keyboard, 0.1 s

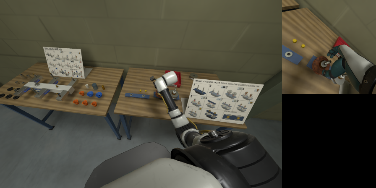R 165 570 536, 0 100 0, 11 0 99, 54, tips 15 12 124, 24 81 125, 6 81 125, -10 40 66, -22 39 60. Base. Head -22 50. Camera 692, 0 77 64, 100 0 0

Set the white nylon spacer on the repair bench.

> f6 x3 thumb 0 3 0 index 1 -2 0 middle 0 -1 0
